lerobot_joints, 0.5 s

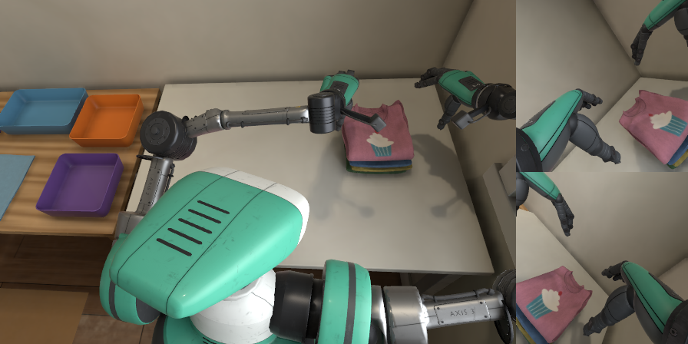R joints -14 105 58 87 124 -57 -23, 621 -366 1030, 31 20 -93, 79 49 37, 96, tips 15 -12 123, 21 102 125, 4 106 126, -13 107 121, -28 104 102. L joints 137 2 -82 84 58 -82 73, 587 -168 1033, 38 -8 -92, -90 20 -39, 96, tips 15 12 123, 21 -102 126, 4 -106 125, -13 -106 122, -28 -104 103. Torso joints 81. Base. Camera -15 -135 1642, 51 19 -84, 22 -97 -9
{"right_j1.pos": -13.7, "right_j2.pos": 105.0, "right_j3.pos": 58.3, "right_j4.pos": 87.2, "right_j5.pos": 124.0, "right_j6.pos": -57.2, "right_j7.pos": -23.4, "right_grip.pos": 100, "right_thumb_x.pos": 15.1, "right_thumb_y.pos": -12.4, "right_thumb_z.pos": 122.9, "right_index_x.pos": 20.9, "right_index_y.pos": 102.4, "right_index_z.pos": 125.3, "right_middle_x.pos": 4.2, "right_middle_y.pos": 105.8, "right_middle_z.pos": 125.7, "right_ring_x.pos": -12.6, "right_ring_y.pos": 106.5, "right_ring_z.pos": 121.4, "right_little_x.pos": -28.3, "right_little_y.pos": 104.2, "right_little_z.pos": 102.3, "left_j1.pos": 137.3, "left_j2.pos": 1.7, "left_j3.pos": -82.1, "left_j4.pos": 84.0, "left_j5.pos": 58.0, "left_j6.pos": -82.1, "left_j7.pos": 72.7, "left_grip.pos": 100, "left_thumb_x.pos": 15.1, "left_thumb_y.pos": 12.1, "left_thumb_z.pos": 122.8, "left_index_x.pos": 21.0, "left_index_y.pos": -101.6, "left_index_z.pos": 125.5, "left_middle_x.pos": 4.1, "left_middle_y.pos": -106.2, "left_middle_z.pos": 125.5, "left_ring_x.pos": -12.8, "left_ring_y.pos": -106.3, "left_ring_z.pos": 121.5, "left_little_x.pos": -28.2, "left_little_y.pos": -103.9, "left_little_z.pos": 102.5, "t1.pos": 80.6, "forward.pos": 0.0, "left.pos": 0.0, "turn_left.pos": 0.0}

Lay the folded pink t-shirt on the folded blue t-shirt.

{"right_j1.pos": -12.8, "right_j2.pos": 104.0, "right_j3.pos": 58.4, "right_j4.pos": 88.3, "right_j5.pos": 123.2, "right_j6.pos": -57.9, "right_j7.pos": -22.7, "right_grip.pos": 100, "right_thumb_x.pos": 15.2, "right_thumb_y.pos": -12.1, "right_thumb_z.pos": 122.9, "right_index_x.pos": 21.0, "right_index_y.pos": 105.5, "right_index_z.pos": 124.4, "right_middle_x.pos": 4.3, "right_middle_y.pos": 106.0, "right_middle_z.pos": 125.7, "right_ring_x.pos": -12.6, "right_ring_y.pos": 106.7, "right_ring_z.pos": 121.4, "right_little_x.pos": -27.8, "right_little_y.pos": 103.8, "right_little_z.pos": 102.9, "left_j1.pos": 138.8, "left_j2.pos": 1.3, "left_j3.pos": -82.5, "left_j4.pos": 84.3, "left_j5.pos": 59.6, "left_j6.pos": -83.1, "left_j7.pos": 73.6, "left_grip.pos": 100, "left_thumb_x.pos": 15.1, "left_thumb_y.pos": 12.3, "left_thumb_z.pos": 123.5, "left_index_x.pos": 21.2, "left_index_y.pos": -105.7, "left_index_z.pos": 123.9, "left_middle_x.pos": 4.2, "left_middle_y.pos": -106.4, "left_middle_z.pos": 125.4, "left_ring_x.pos": -12.7, "left_ring_y.pos": -106.0, "left_ring_z.pos": 121.4, "left_little_x.pos": -28.3, "left_little_y.pos": -104.9, "left_little_z.pos": 102.2, "t1.pos": 80.4, "forward.pos": 0.2, "left.pos": 0.1, "turn_left.pos": 0.0}
